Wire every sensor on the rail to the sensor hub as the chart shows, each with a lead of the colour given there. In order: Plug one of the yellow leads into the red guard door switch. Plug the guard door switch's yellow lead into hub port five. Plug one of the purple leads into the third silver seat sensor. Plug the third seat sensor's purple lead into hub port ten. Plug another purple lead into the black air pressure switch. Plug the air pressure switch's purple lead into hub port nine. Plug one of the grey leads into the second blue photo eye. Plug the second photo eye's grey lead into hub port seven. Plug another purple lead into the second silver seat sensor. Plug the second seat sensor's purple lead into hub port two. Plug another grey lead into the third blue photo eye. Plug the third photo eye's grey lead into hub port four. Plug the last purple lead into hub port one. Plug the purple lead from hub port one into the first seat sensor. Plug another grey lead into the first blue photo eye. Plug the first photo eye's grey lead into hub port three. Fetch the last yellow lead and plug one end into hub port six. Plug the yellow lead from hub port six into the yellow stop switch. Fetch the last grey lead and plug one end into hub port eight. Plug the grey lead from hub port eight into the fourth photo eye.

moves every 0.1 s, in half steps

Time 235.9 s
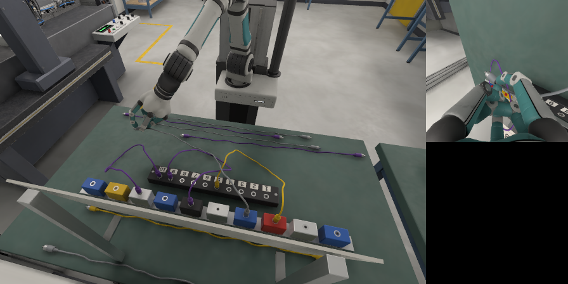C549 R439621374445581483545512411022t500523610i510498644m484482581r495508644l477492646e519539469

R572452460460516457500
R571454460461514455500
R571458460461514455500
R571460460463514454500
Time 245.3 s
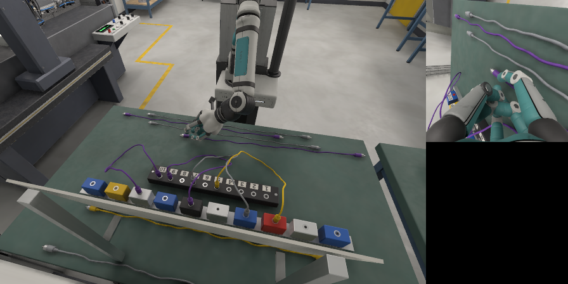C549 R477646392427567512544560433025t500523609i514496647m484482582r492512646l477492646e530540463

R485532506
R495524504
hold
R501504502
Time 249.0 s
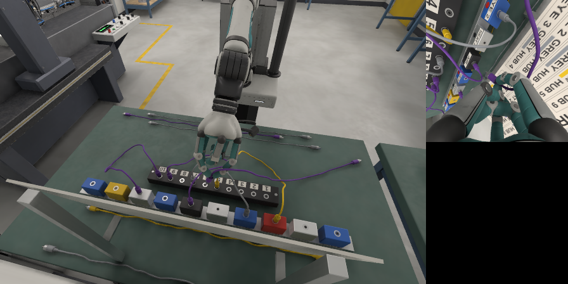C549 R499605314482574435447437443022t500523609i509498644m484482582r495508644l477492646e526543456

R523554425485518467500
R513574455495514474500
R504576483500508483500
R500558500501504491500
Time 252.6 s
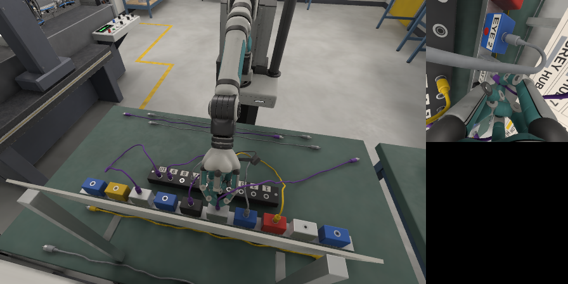C549 R502631311494575435429451450024t500523609i514502645m484482582r499513644l477492646e523549446

Ri489500495
R498516501
R499504496
R496492491
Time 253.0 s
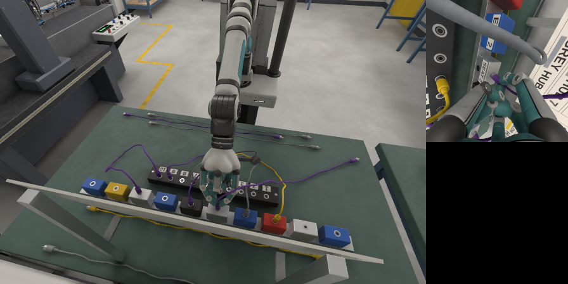C549 R502631310494576435429451450023t500523610i513501645m484482581r498512644l477492646e523550445

R497492493
R497496499i493504496r505493495
Ri494506496r506495496
hold
Ri506498500r496505500
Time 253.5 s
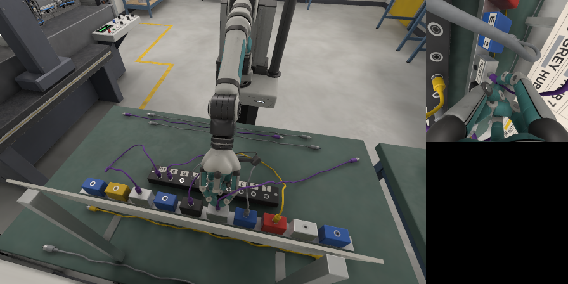C549 R502630309494577436428452449022t500523609i511498645m484482582r496509644l477492646e523550445

Ri506497500
Ri506497500r495505500
Ri505498500r496504500
Ri500499501r499500501
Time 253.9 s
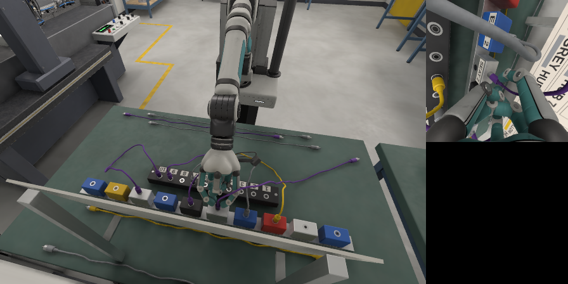C549 R502630309494577436428452449026t500523610i516495644m484482582r492513644l477492646e523550445

Ri497500501r501497501
Ri495501501r502496501
Ri497501501r501498501
Rr500500501
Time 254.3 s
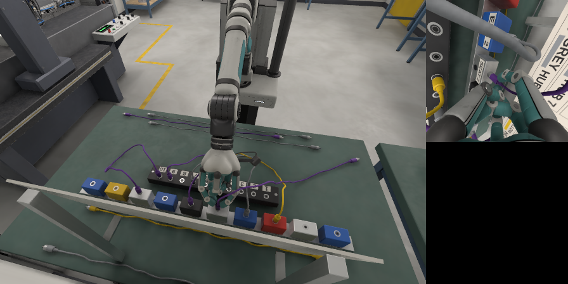C549 R502630309494577436428452449024t500523609i514496646m484482582r492511645l477492646e523550445

Ri500500501
Rr500500501
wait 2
R503486525
R509472552
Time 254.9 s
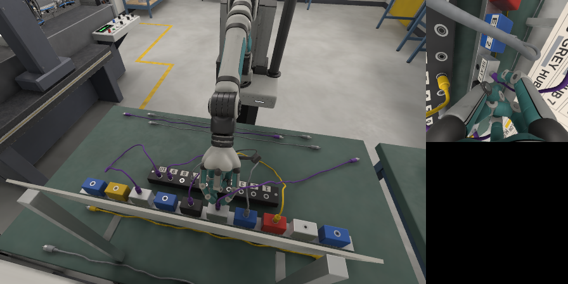C549 R503628312494577436428452449025t500523610i514495647m484482581r492512647l477492646e524549446

R516452575499506492500
R528442586502512482500
R555450584505514474500
R584466575509514467500
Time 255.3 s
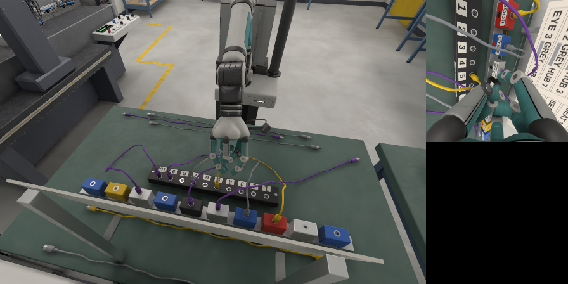C549 R510618328498578437420461455025t500523609i514495647m484482582r492512647l477492646e527540464

R599480565513514461500
R605488557518516457500
R608492553522518455500
R608490553525518454500
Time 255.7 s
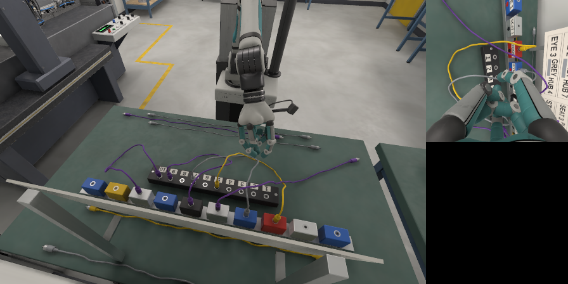C549 R536616342517583447407497465025t500523610i514495647m484482581r492512647l477492646e531537473

R605492552527518453500
R603492547530518454500
R603496540533518458500
R605500533536516459500
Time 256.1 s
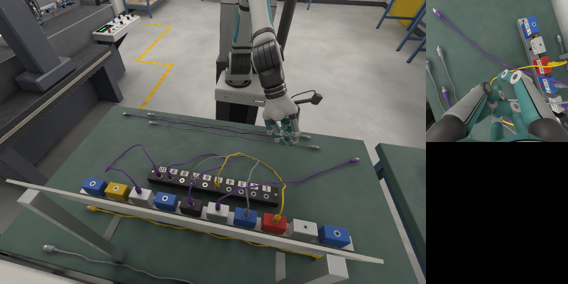C549 R556615351536585460407529479025t500523609i514495647m484482582r492512647l477492646e533537475

R605506524540514459500
R606512515543514462500
R611518505545512466500
R613526498546510468500
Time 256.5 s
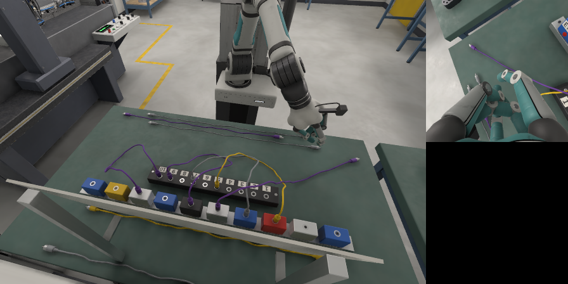C549 R584618355557581484419558506025t500523610i514495647m484482582r492512647l477492646e535539465

R614536495547508472500
R611548499548506475500
R603560502546504480500
R592568506541502484500
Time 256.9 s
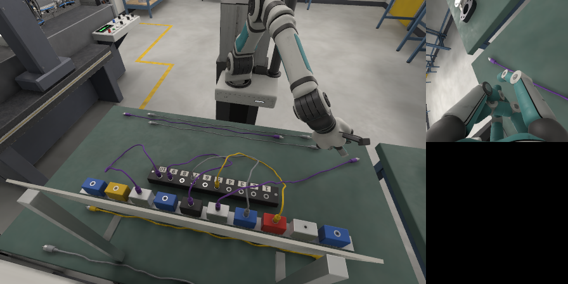C549 R607629356569572508430564531025t500523609i514495647m484482582r492512647l477492646e542549447

R572568509533500490500
R553562510526500495500
R536546510516500496500
R522530509
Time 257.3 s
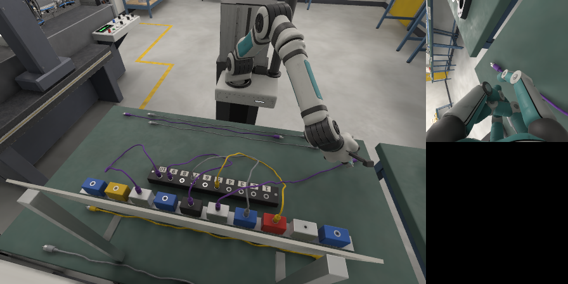C549 R618641358571567520432560542025t500523610i514495647m484482582r492512647l477492646e548558436

R508512505502500499500
R503504503
hold
hold
hold
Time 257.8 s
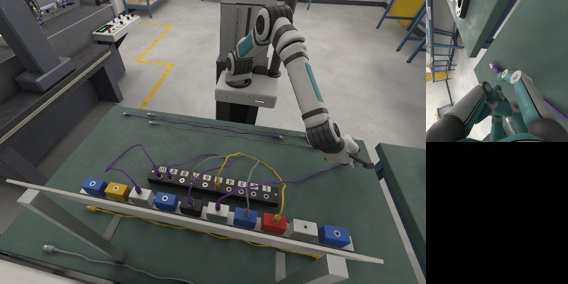C549 R619643358571567521432560542025t500523610i514495647m484482581r492512647l477492646e549559435

hold
R513504506497498499500
R530514510
R532526511
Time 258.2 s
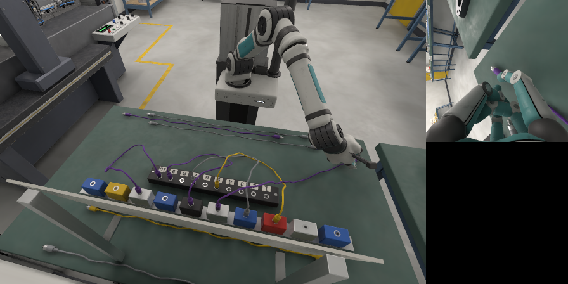C549 R624645359571567521432560541025t500523610i514495647m484482582r492512647l477492646e550560435

R524534508
R513532506
R503524503
R499510503
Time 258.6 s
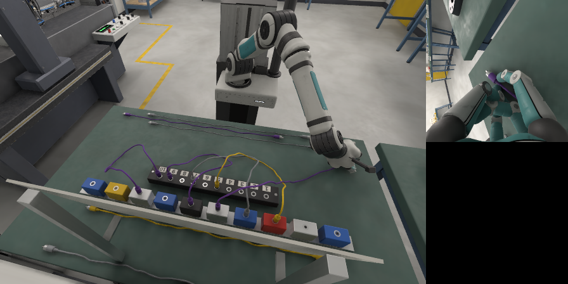C549 R626651359572567521432561541024t500523610i512494646m484482581r491510646l477492646e553562433

hold
R499502503i502503500r501503501
Ri503504501r501505502
Ri502505501r503504501
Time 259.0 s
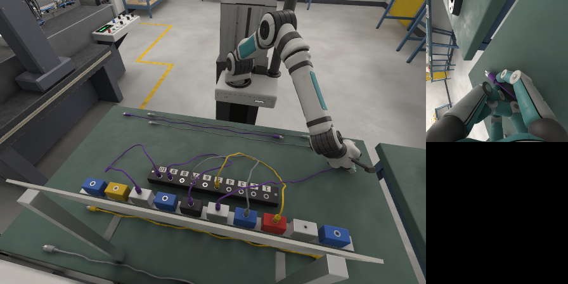C549 R626651360572567520432561541024t500523610i512495646m484482582r491510646l477492646e553562433

Ri487507491r510490491
Ri488507491
Ri492504494r507493494
Ri495505496
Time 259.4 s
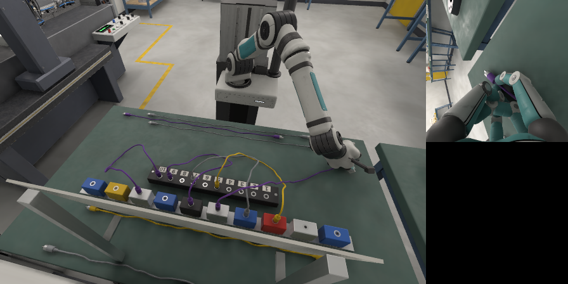C549 R626652360571567521432560541021t500523610i508496643m484482581r494507643l477492646e553563433

Ri495505497r507496496
hold
hold
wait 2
R492470501496500501500
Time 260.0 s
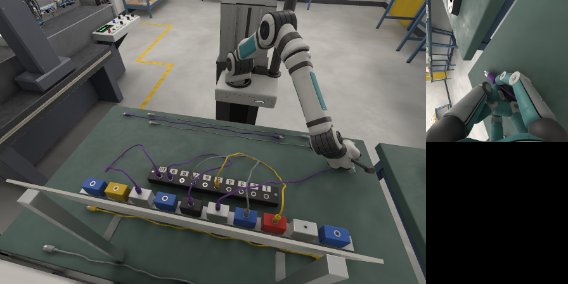C549 R626652360571567520432561541022t500523610i509497644m484482582r494507644l477492646e553562433

R482440498491498504500
R464410496479496512500
R445396495471496520500
R422398491466498528500
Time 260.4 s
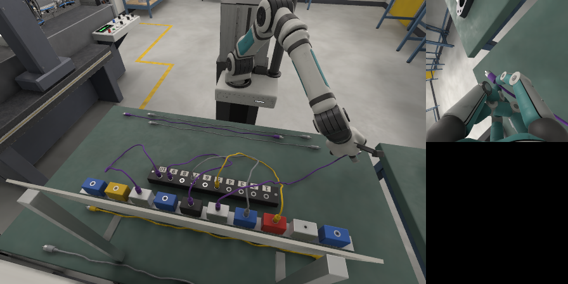C549 R619635358565575512426560531022t500523610i509497644m484482581r495508644l477492646e549553442

R405416487464500535500
R394432485466500541500
R387444485466500547500
R387450485466500551500
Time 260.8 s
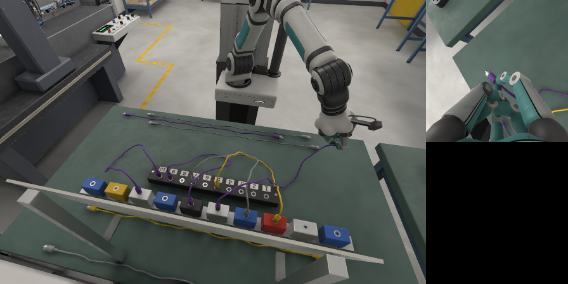C549 R595620354541591490411542517022t500523610i509497644m484482582r495508644l477492646e543543457

R392452485466500551500
R391454483468500551500
R390458482469500553500
R388462474471500554500
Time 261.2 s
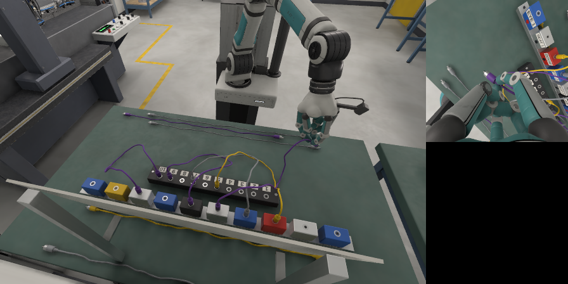C549 R571610349505594467401509510022t500523610i509498644m484482581r495508644l477492646e540539468

R385468467473500553500
R385478456477500552500
R388494448482502549500
R401528448490500547500
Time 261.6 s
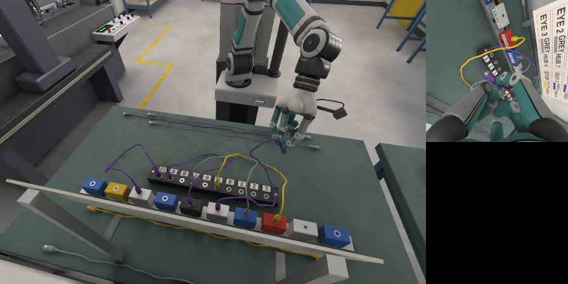C549 R548605341476585453403478511022t500523609i509498644m484482582r495508644l477492646e539539468

R419564456499496543500
R454596475508492538500
R485614489513488529500
R494598479511492517500
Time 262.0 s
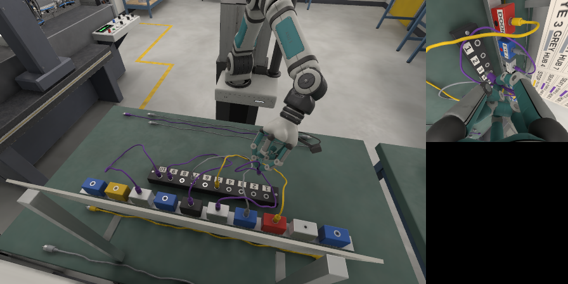C549 R534624332454575453414449504022t500523610i509498644m484482581r495508644l477492646e541543456

R490566461505496509500
R489534459
R492512467
R495500482
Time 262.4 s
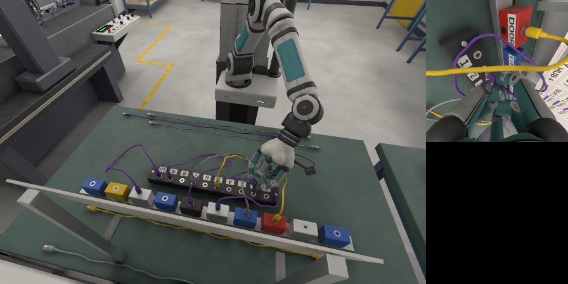C549 R532633324451574454416446501022t500523609i509498644m484482582r495508644l477492646e542549446

R498498494
hold
hold
hold
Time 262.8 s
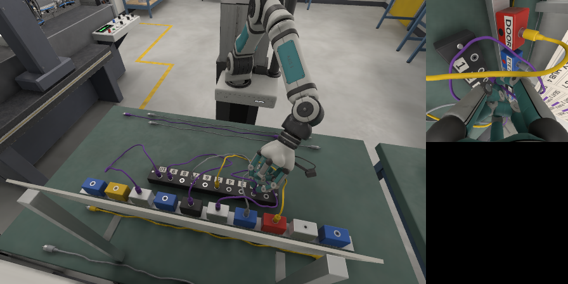C549 R532633323451574454416446501022t500523610i509498644m484482582r495508644l477492646e542550445

R500500506497500503500
R502502510496500506500
R504502509497500508500
R503504507497500508500
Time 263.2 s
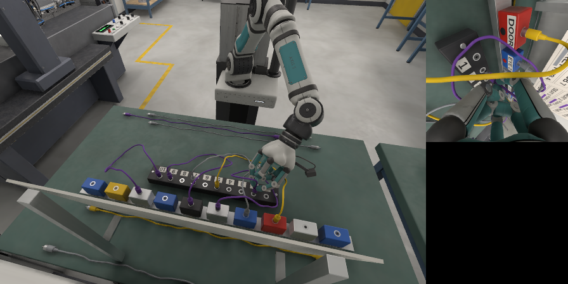C549 R532634324448571452418442503022t500523609i509498644m484482582r495508644l477492646e543550446

R500504506498500505500
R498502505
R497502503
R499504503
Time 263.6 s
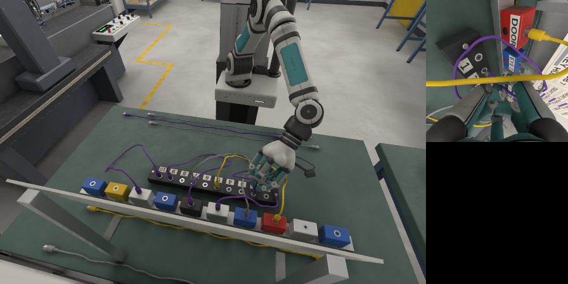C549 R532635325447570452419441503022t500523610i509498644m484482582r495508644l477492646e544550446

R499506503
R501508504
R501510504
R500512504
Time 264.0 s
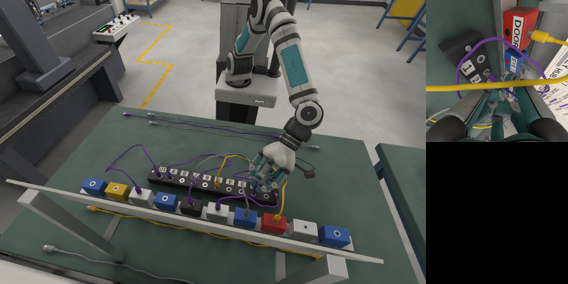C549 R533637325447569451419441503022t500523610i511499644m484482581r496509644l477492646e544550445

R500512504
R500514506
R500516504
R500516504
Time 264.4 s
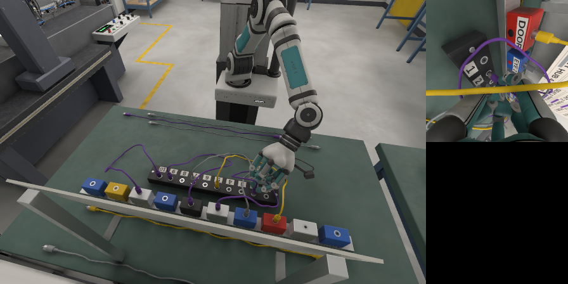C549 R533638325447569451419441504023t500523610i512501645m484482582r498511644l477492646e544550445

R501518504
R501520504r502490495
R500522504
R500520504
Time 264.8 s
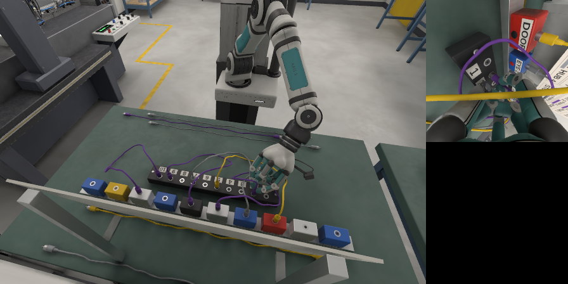C549 R533640326447569451420441504024t500523610i513502645m484482581r499512644l477492646e545551445

R500518504i490499496
Ri490498496
hold
R496512501
R492500497
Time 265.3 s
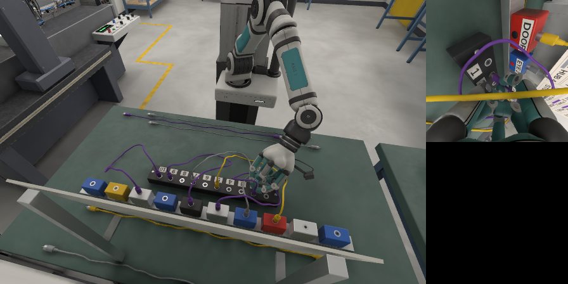C549 R534640326447569451420441504024t500523610i513503645m484482582r498513644l477492646e545551444

R489492493
R490492495
hold
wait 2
Ri507498500r496506500
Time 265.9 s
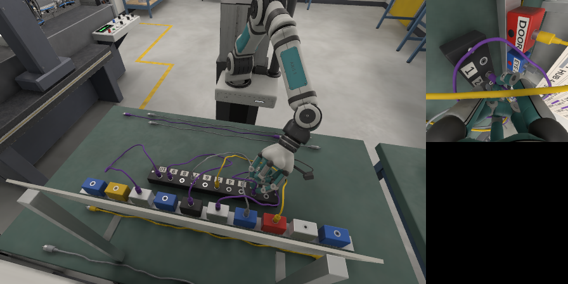C549 R532639325447570452419441503021t500523609i509498644m484482582r495508644l477492646e544551444

R498500501
hold
Ri505498501r496505501
Ri501499502r499501502
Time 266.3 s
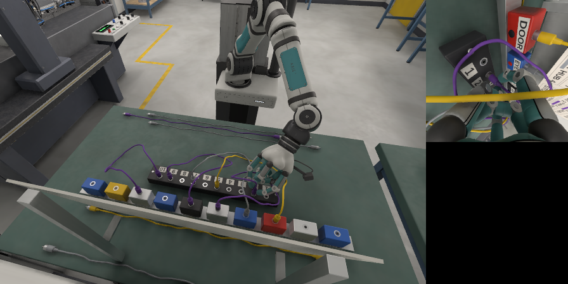C549 R532639324447570452419441503026t500523610i515496644m484482582r491513643l477492646e544551444

Ri498500501r501498501
Ri497501501r503496500
Rr502498501
Rr500499502
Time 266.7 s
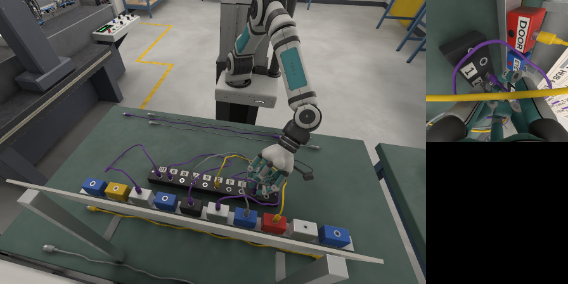C549 R532639325447570452419441503025t500523610i515496646m484482581r492512645l477492646e544551444

Ri499500501
hold
hold
R516486520
R534472539501498502500
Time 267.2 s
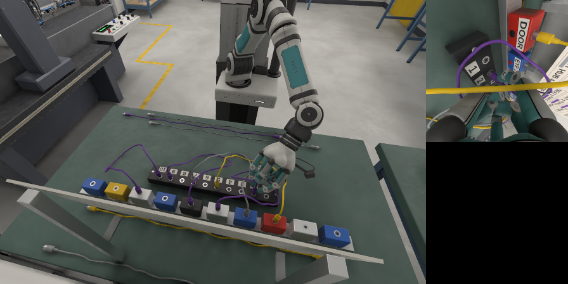C549 R534638326447570452419441503025t500523610i514496647m484482582r491511647l477492646e544550446

R543450558505484509500
R536438572512472515500
R490440581521468522500
R442454584528470528500
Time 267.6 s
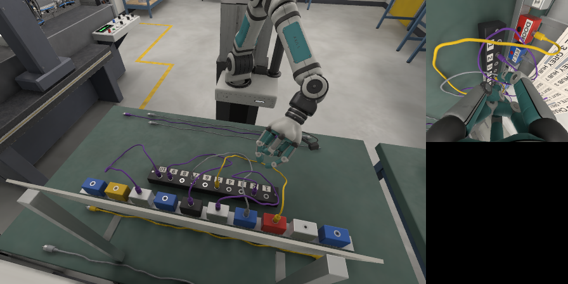C549 R537625343448568449430431480025t500523610i514496647m484482581r491511647l477492646e543541461

R416466577533472530500
R411474570536472533500
R413478563536472533500
R416478560536472533500
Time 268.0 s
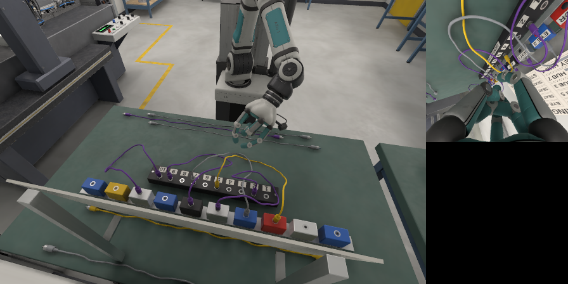C549 R518620357442567454456426449025t500523610i513496647m484482582r491511647l477492646e536536476

R419480558538474533500
R423482557539474530500
R424486554541474529500
R424488554541474529500
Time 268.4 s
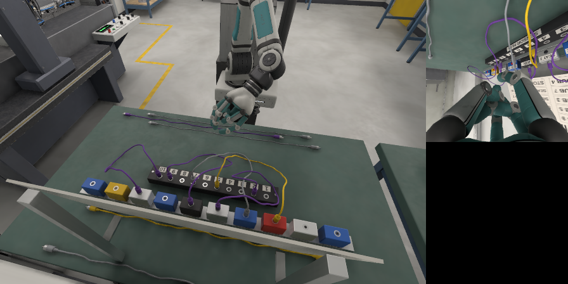C549 R504617368436566460481437425025t500523610i513496647m484482581r491511647l477492646e533535486

R427492551542476527500
R427496551543476524500
R427502551545478524500
R429504550547478523500
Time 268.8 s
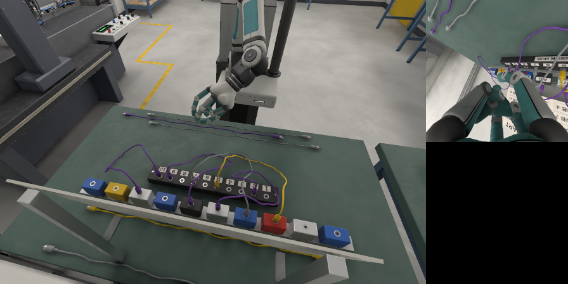C549 R486616381430565470510468406025t500523609i513496647m484482582r491511647l477492646e532534492

R429508550550480520500
R427512551549480518500
R425516550551482515500
R424520552552484512500
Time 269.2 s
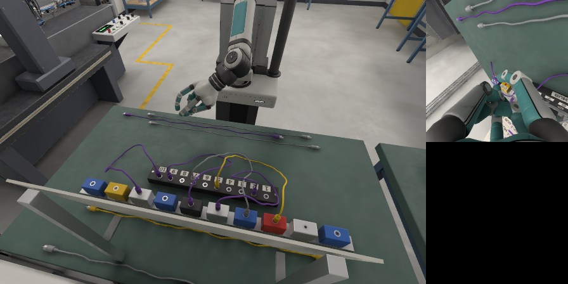C549 R469619392425565485526507404025t500523610i513496647m484482581r491511647l477492646e532534492

R424530552554484507500
R425538550555486503500
R428550547554488501500
R432562545551490498500
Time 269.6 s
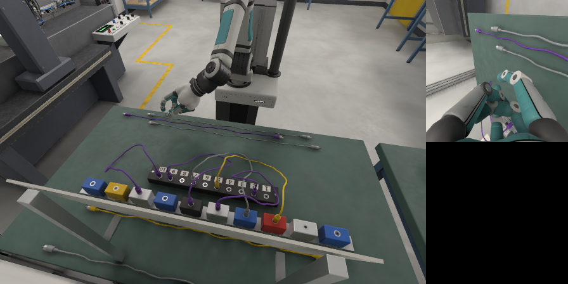C549 R453629403425566503536545418025t500523609i513496647m484482582r491511647l477492646e529535485

R441564537543494494500
R454558530534496494500
R470544522520498497500
R482530515508500499500
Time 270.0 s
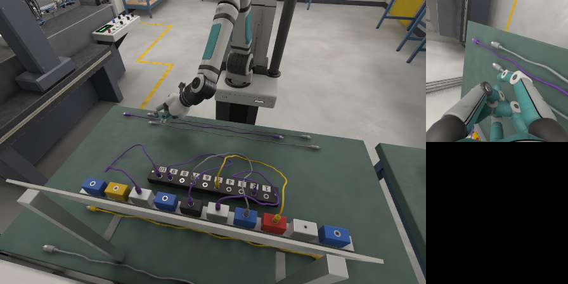C549 R444641409427567516540560431025t500523610i513496647m484482582r491511647l477492646e523537474

R490514508502500499500
R495504504
R499500503500500500500
hold
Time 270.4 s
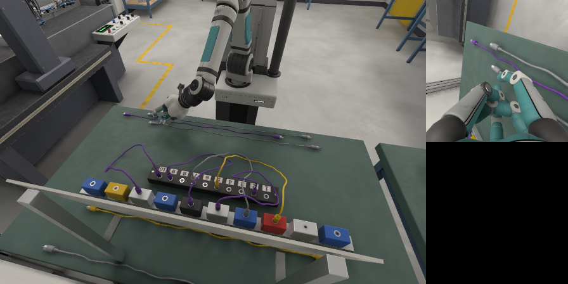C549 R443642410427567516540560431025t500523609i513496647m484482582r491511647l477492646e522538473

hold
hold
R485506506
R471518507498500501500
R469530508498498501500
